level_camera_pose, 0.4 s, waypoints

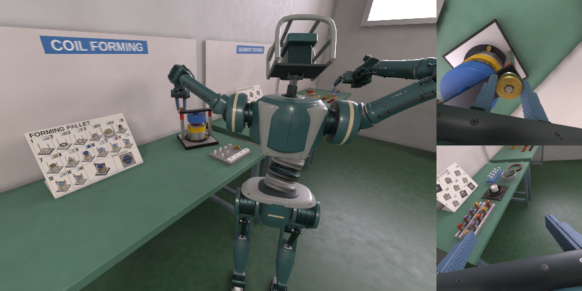R 690 154 1091, 20 47 86, 98 0 -22, 110. L -232 353 1272, 1 100 0, -95 1 32, 37. Base. Camera 599, 1 43 90, 100 -2 0
R672539523520547586598500478110 L442588568501600500405501532037 B500500500

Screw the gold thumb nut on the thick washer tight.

L442588568501600500407501538022
